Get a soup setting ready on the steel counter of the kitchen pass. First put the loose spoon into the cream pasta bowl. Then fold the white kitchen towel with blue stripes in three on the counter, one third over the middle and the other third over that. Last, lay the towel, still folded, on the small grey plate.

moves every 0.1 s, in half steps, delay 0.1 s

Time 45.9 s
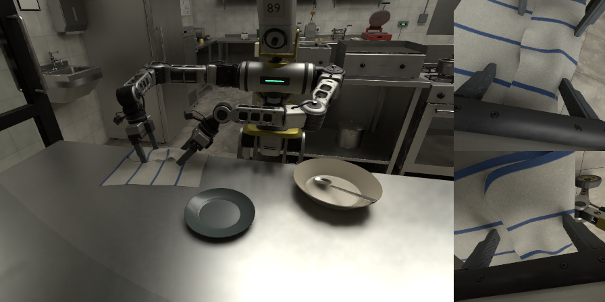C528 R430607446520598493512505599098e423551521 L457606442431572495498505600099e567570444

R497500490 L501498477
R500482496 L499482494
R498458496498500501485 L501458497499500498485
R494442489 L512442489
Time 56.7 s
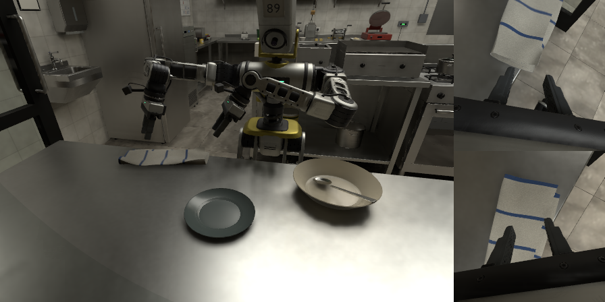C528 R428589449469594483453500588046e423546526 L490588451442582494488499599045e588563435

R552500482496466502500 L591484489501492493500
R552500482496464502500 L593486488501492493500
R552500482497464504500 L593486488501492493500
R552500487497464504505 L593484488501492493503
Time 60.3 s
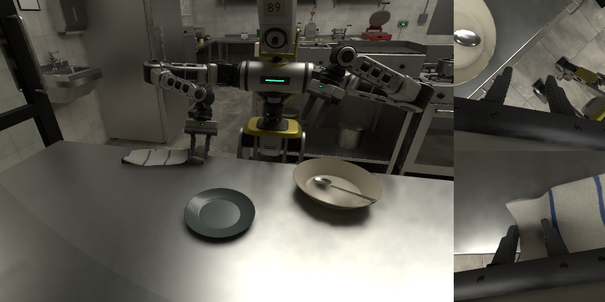C528 R474607439492586449400495507036e425548514 L566576442462591485463500593051e651557449

R481516503504502498490
R485516506505500497490
R484516504504500498490
R484516504504502498490
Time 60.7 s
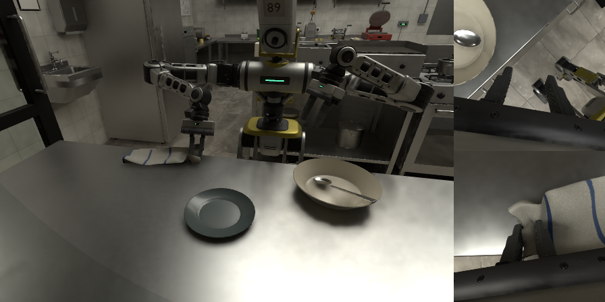C528 R471607440491586449400494507020e424549517 L566576442462591485463500593051e651557449

R482516505504502500490
R481518503504502500491
R486518503504502498491
R491516505505502497491
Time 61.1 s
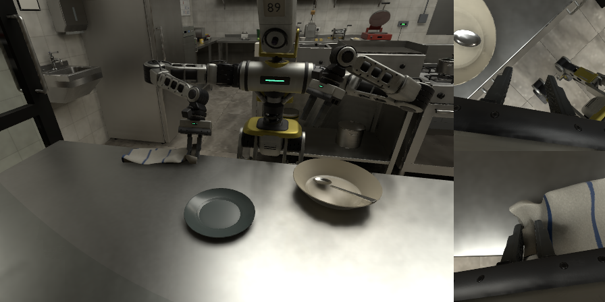C528 R468607440491585449400494507019e424549519 L566576442462591485463499593051e651557449

hold
R495518503504500500500
hold
hold
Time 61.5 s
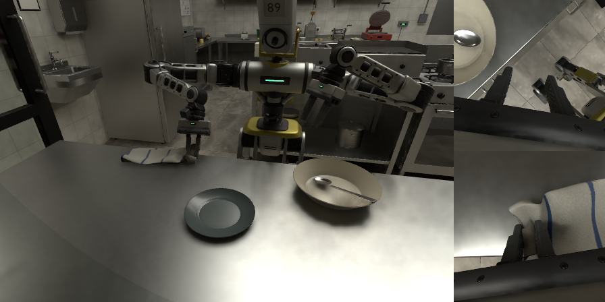C528 R468607440492586449400495507018e423550520 L566576442462591485463500593051e651557449

R498490496504502495500
R499462489505502493500
R500440482501500493500
R502440486499500494500
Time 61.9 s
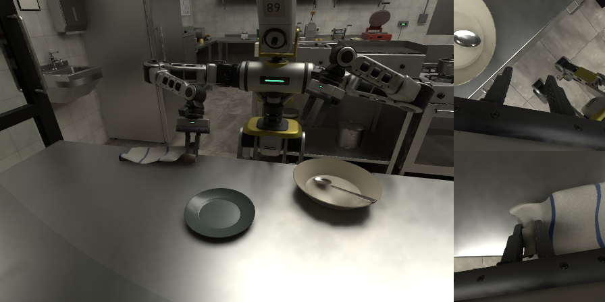C528 R467603439494587451400497508018e424549520 L566576441462591485463499593051e651557448

R500464491
R500488496
R502498499
hold
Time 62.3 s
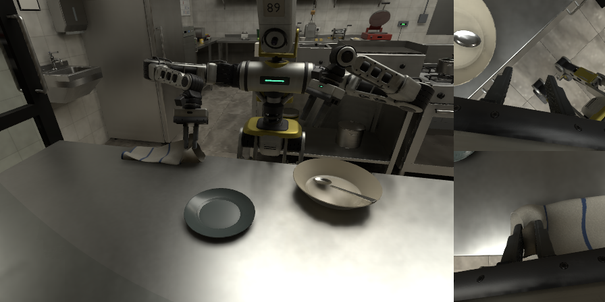C528 R468595437496587450400500508018e424546520 L566576442462591485463499593051e651557448

hold
hold
hold
R496490471498510501500e506482477
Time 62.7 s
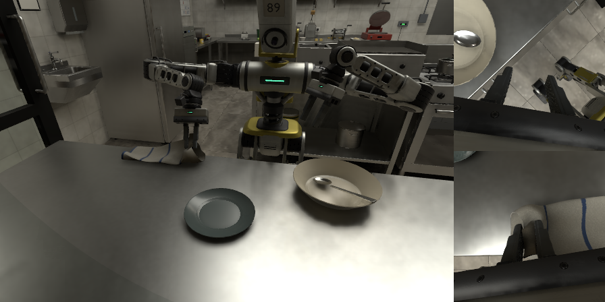C528 R468595437496587450400500508018e424546520 L566576442462591485463499593051e651557448

R491478439496520500500
R490472420496526500500
R488472416496528500500
R489476413495530503500
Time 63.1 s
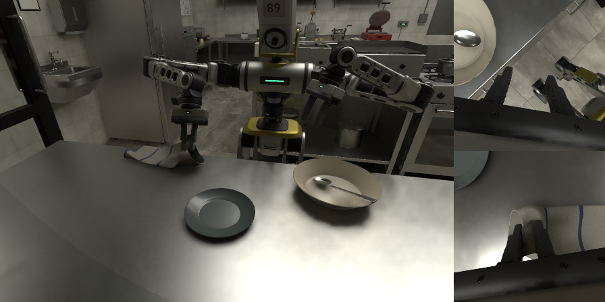C528 R466591426490586449402500520018e427542510 L566576442462591485463499593051e651557448

R490484411493530504500
R490494411493528504500
R490498411493528504500e549488429
R493500409491526505500
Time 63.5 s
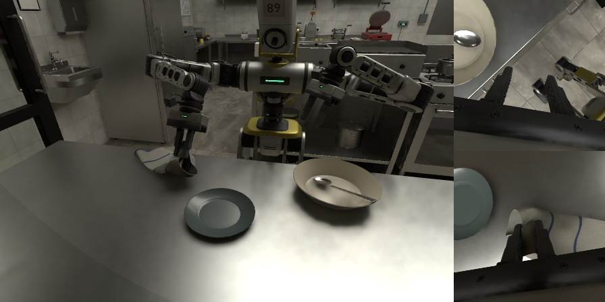C528 R464588407478584450409500541018e435539494 L566576442462591485463500593051e651557448

R495498408491524505500
R499500411491522505500
R505500410489518506500
R515500411489514508500
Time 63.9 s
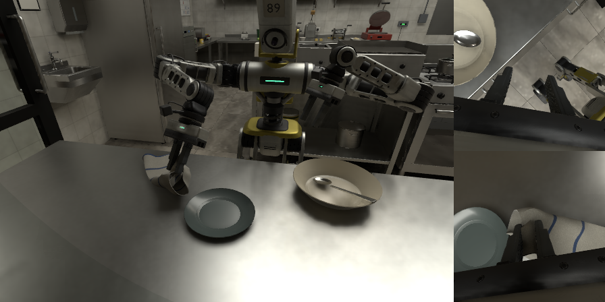C528 R463588388466580451418500557018e448539478 L566576442462591485463500593051e651557448

R525500413489510508500
R540500421490502507500
R554500431490494507500
R571498445492488506500
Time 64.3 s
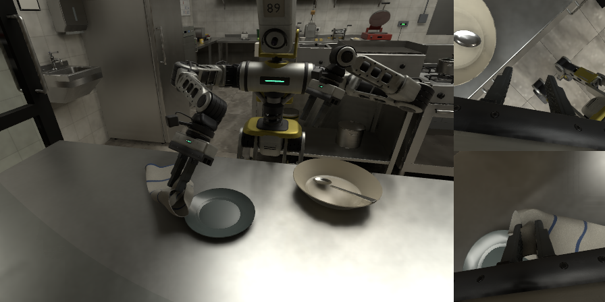C528 R468588369459575448422500563018e466543466 L566576442462591485463500593051e651557448

R578500459497484504500
R578504473498482501500
R574510482498482501500
R569516489500482500500
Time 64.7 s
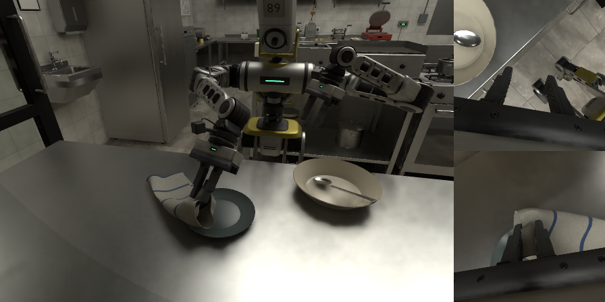C528 R484588360462572442416500554018e480546460 L566576442462591485463500593051e651558448

R564518494500484500500
R559520496500484500500
R558524499500486500500
R559526501500486500500
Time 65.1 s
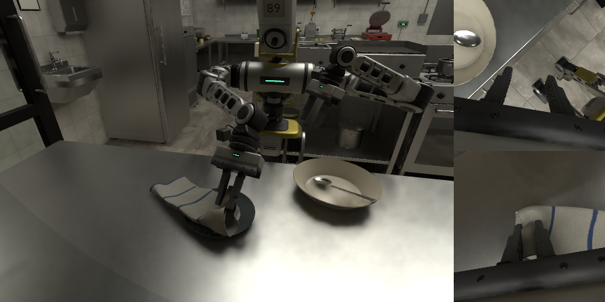C528 R498592358470572438410500544018e486548459 L566576442462591485463499593051e651558448

R559524501500486500500
R556524500500486500500
R550522501500488500500
R530514502
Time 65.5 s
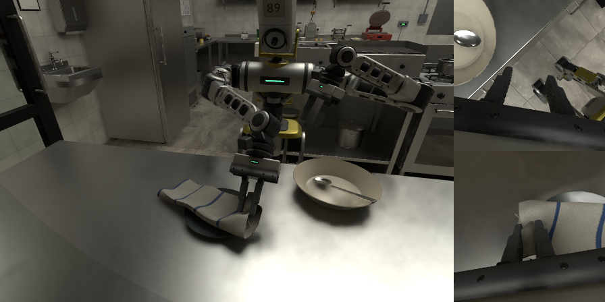C528 R510597358476572435406500534018e490551458 L566576442462591485463499593051e651558448

hold
R500500500
hold
hold
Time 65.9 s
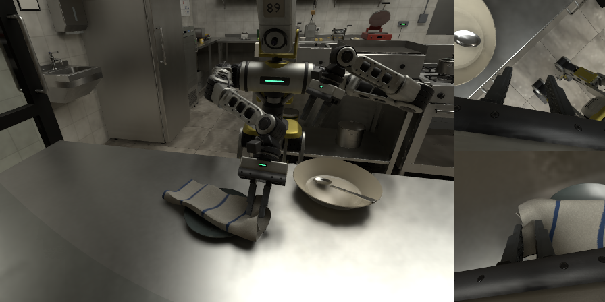C528 R514599359478572434405500532018e492551458 L566576442462591485463499593051e651558448

hold
R505500497
R511500494500500500518
R512498494
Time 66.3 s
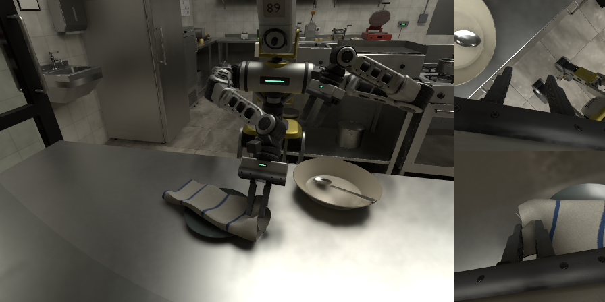C528 R514599358478572434405500532018e493552458 L566576442462591485463499593051e651558448

R511496494500500500515
R514490493
R520478490500500500515
R524458490
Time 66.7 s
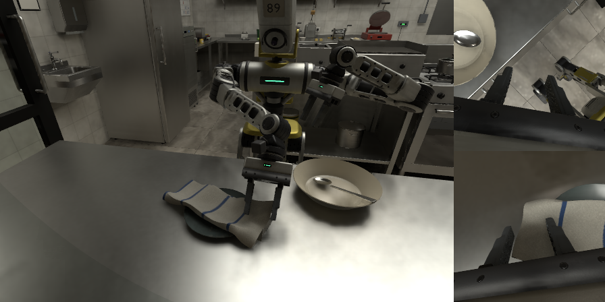C528 R517598357478572434405500532051e498552458 L566576442462591485463499593051e651558448

R520440492502500499506
R507436510507500496500
R492440529517500493503
R477448546525500492500
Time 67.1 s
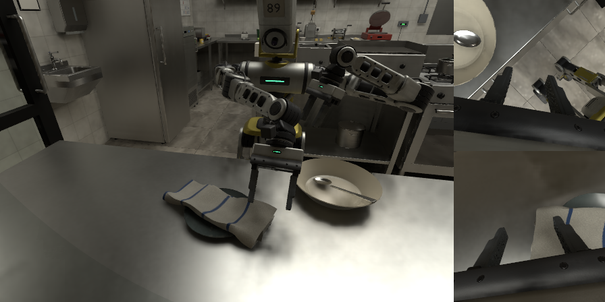C528 R521587356479574436405500531072e506549458 L566576442462591485463499593051e651558448

R475454556531500491503
R472458559533500490500
R472462559533500490500
R476468553529500491500
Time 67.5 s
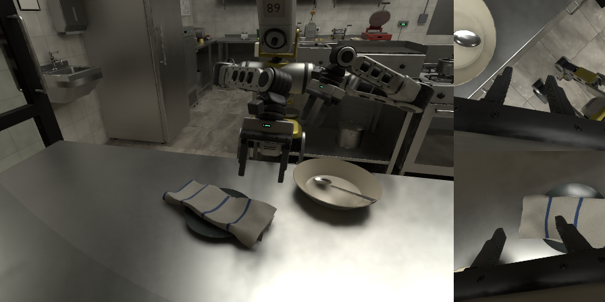C528 R516576367485587452405500531078e498540459 L566576442462591485463499593051e651558448

R483474541523500492500
R490486523513500495500
R496496509504500500503
hold
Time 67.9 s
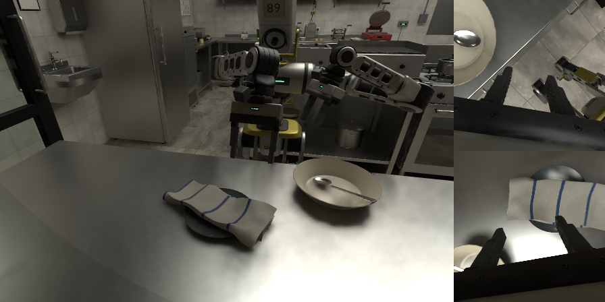C528 R513571376490594467405501531078e496536460 L566576442462591485463499593051e651558448

hold
hold
hold
hold
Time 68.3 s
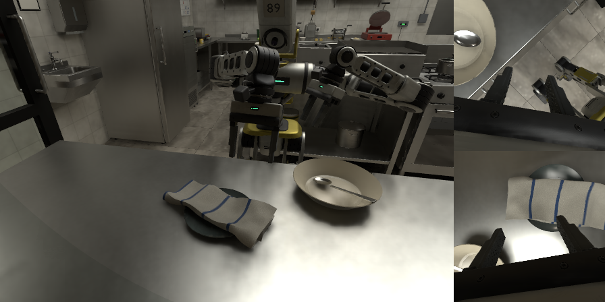C528 R512571376489594467405500531081e496536460 L566576442462591485463499593051e651558448

hold
hold
hold
hold
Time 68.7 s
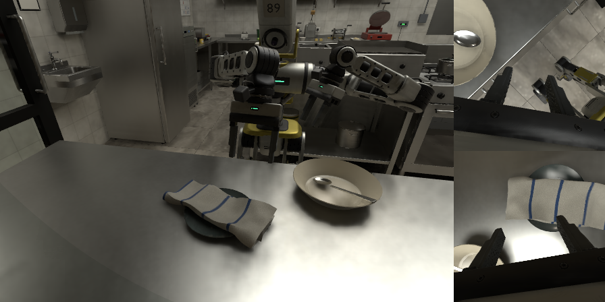C528 R512571376489594467405500531081e496536460 L566576442462591485463499593051e651558448

hold
hold
hold
hold
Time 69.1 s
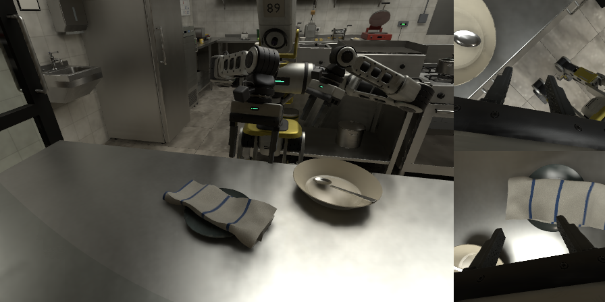C528 R512571376489594467405500531081e496536460 L566576442462591485463499593051e651558448

hold
hold
hold
hold
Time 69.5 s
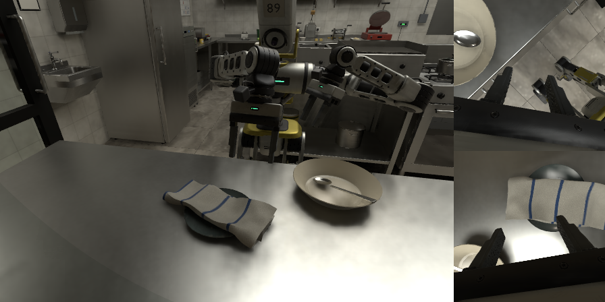C528 R512571376489594467405500531081e496536460 L566576442462591485463499593051e651558448

done
